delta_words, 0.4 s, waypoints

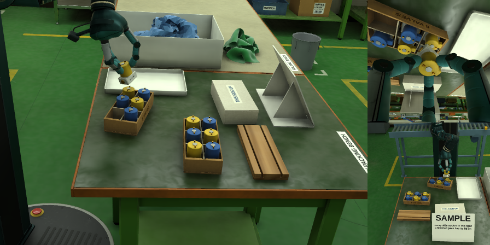R -134 454 1099, 33 94 9, 24 -18 95, 28, tips 0 -23 151, 19 11 151, -20 11 151. Base. Camera 586, 3 49 87, 100 -7 0

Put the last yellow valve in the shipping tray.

R left 1 down 1 near 77 tipnear 9 ccw 21 tipleft 17 close 15t500510496i486493493m513493493
